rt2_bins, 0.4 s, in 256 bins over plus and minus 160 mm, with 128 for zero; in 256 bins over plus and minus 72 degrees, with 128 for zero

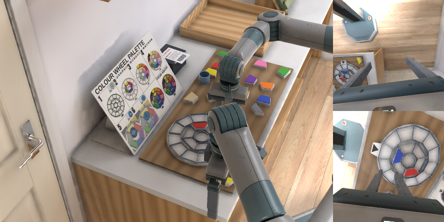R 531 -65 79, 1 0 -100, 99 11 1, 44. L 404 447 333, 0 0 -100, 0 100 0, 128. Base. Camera 236 1160 1302, 29 -67 -68, -93 -38 -3

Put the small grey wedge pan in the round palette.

0 89 47 124 128 128 168 167 128 128 128 128 128 128 0 128 128 128
